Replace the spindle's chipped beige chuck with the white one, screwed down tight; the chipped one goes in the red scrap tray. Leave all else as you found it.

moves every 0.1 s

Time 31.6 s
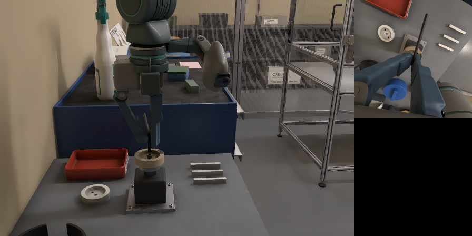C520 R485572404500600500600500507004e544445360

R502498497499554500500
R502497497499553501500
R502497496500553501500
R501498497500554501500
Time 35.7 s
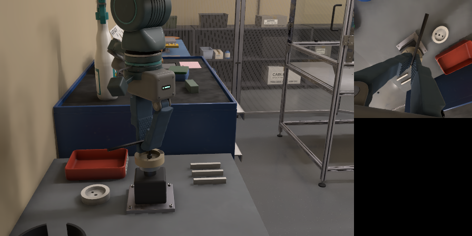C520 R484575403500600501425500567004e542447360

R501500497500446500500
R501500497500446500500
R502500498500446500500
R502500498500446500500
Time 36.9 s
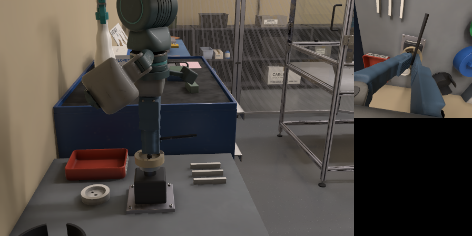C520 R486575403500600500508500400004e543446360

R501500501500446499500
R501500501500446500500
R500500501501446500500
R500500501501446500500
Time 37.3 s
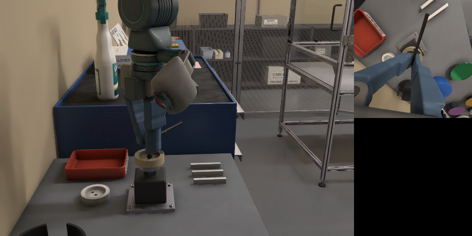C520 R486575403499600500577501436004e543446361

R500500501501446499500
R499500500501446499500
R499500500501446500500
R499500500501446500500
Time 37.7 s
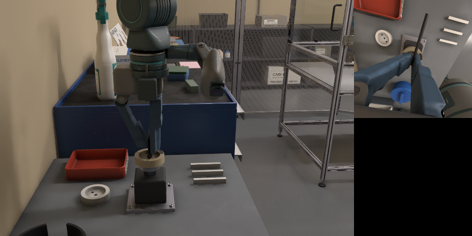C520 R485575404499600499600501510004e543446361

R499500500501447500500
R499500499501455500500
R499500499501466500500
R499500499501480500500
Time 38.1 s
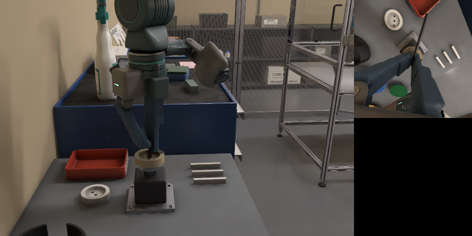C520 R485575404500600500577500564004e543447361

R500500499
hold
hold
R501496499500509501500
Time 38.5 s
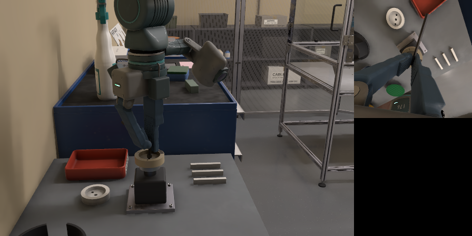C520 R485575404500600500576500565004e543447361

R501492499500520501500
R502490498500534500500
R502493498500544500500
R502496498500550500500
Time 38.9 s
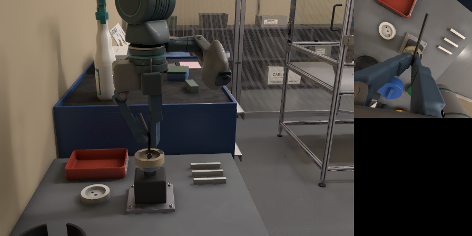C520 R485572404500600500599500516004e544445360

R502497498499552500500
R503498497499553501500
R502498497500554501500
R502498497500554500500
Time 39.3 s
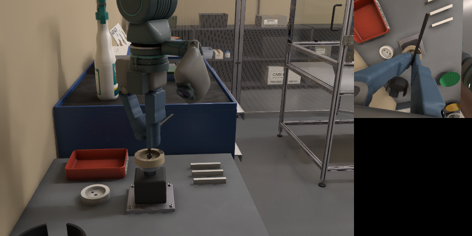C520 R486572403500600500581500441004e544445360

R501497497499554500500
R500497497499553501500
R500497497500553501500
R500498497500554501500
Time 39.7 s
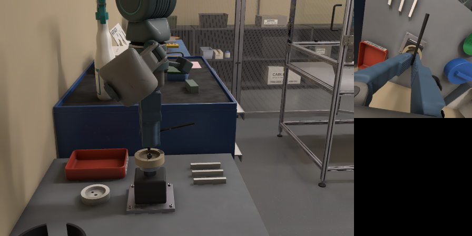C520 R486571403500600500514500401004e545444359

R499498497500554501500
R499498498500554501500
R499498498500553501500
R499498498500553501500
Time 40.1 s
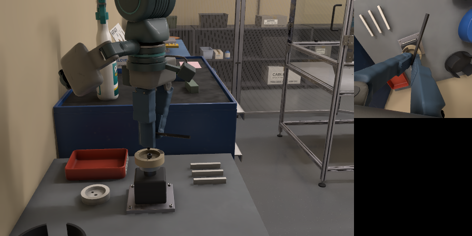C520 R485571402499600500439499421004e545444359

R499499499500554500500
R499499500500554500500
R499499500500554500500
R500499500500554501500
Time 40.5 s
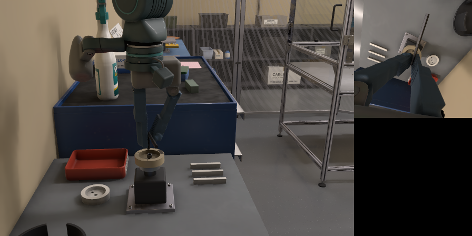C520 R484571402500600500401500489004e544445359

R500499500501554501500
R500499500501554500500
R500499500500554500500
R500500500500554500500
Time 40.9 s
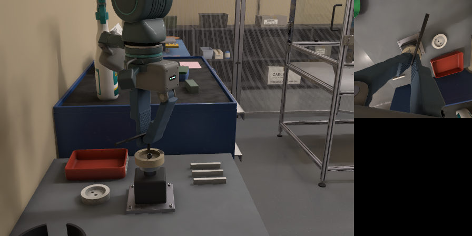C520 R484571403499600500423499564004e544445359

R501500501500553500500
R501500501500551500500
R501500501500545500500
R501502500500529500500
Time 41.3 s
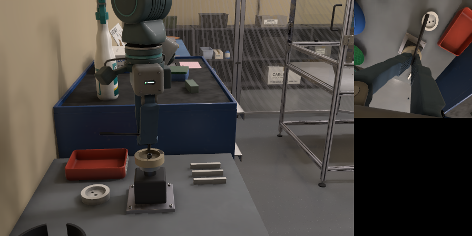C520 R484572404500600501482500598004e543446360

R501503499500513500500
R501502498500504500500
hold
R501498499
hold
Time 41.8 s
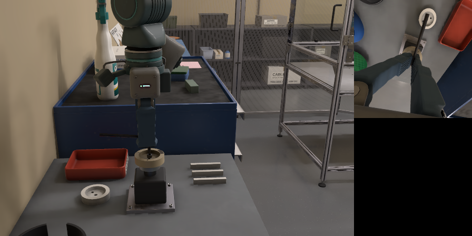C520 R484573404500600500488500599004e543446360

hold
R501499499500501501500
hold
hold
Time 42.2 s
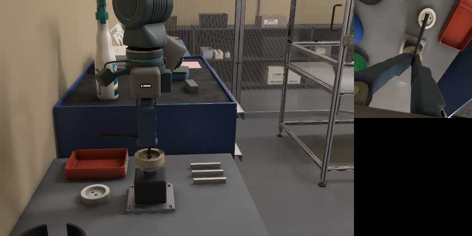C520 R484573404499600500489500599004e543446360

R501500498
R501501498
R501502499
R501502499
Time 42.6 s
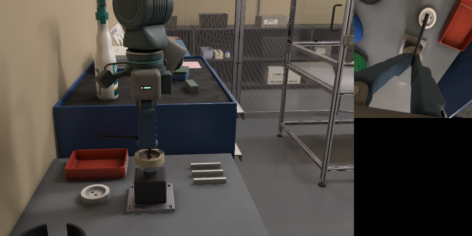C520 R484574404500600500489500599004e543446360

R500503499
hold
R500500499500500500500
hold
hold
